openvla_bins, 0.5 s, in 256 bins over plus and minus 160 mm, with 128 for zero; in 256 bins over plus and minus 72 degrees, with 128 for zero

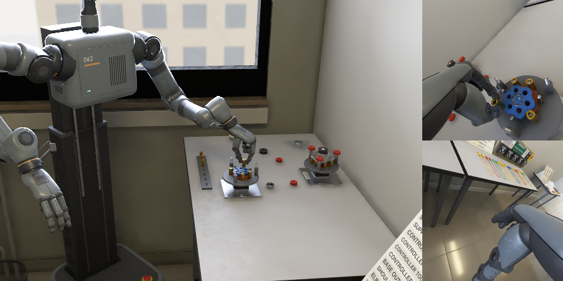R -440 210 1316, -1 92 40, 71 29 -64, 96, tips 17 -13 122, 29 106 123, 6 107 125, -18 107 121. L 127 72 1781, 2 93 36, -98 -6 21, 2, tips 17 -33 123, 24 -58 125, 6 -44 69, -13 -41 62. Base. Camera 883, 1 -92 -40

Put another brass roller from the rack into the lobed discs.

128 128 128 128 128 128 255 128 128 128 128 128 128 128 128 128 128 128 128 127 135 130 128 128 128 0 128 128 128 128 128 128 128 128 128 128 128 128 128 128 128
